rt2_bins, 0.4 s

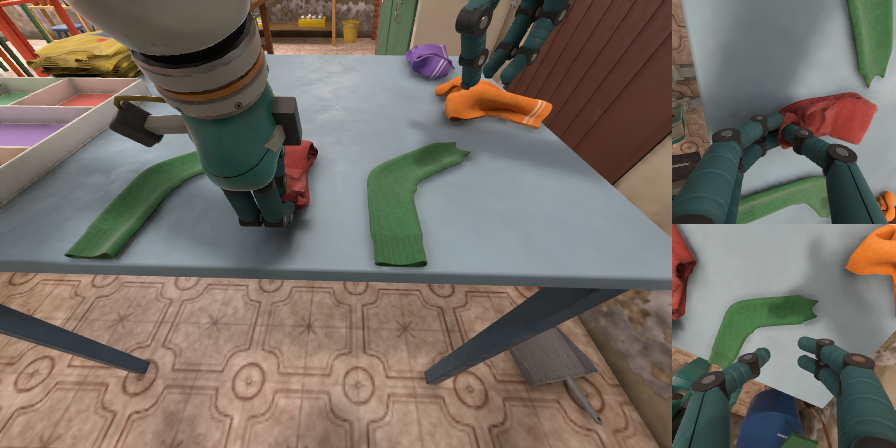R 477 -162 133, 0 0 -100, 50 -87 0, 30, tips 0 -24 145, 12 23 147, -12 23 146. L 389 66 26, 34 -1 -94, 94 -3 34, 0, tips 0 6 144, 12 -7 145, -12 -8 145. Base. Head 0 49. Camera 186 0 214, 66 0 -75, 0 -100 0

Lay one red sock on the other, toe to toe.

0 128 128 128 128 128 128 195 128 128 128 128 128 128 128 128 128 128 128 128 128 146 126 255 128 128 128 128 128 128 128 128 128 128 128 128 128 128
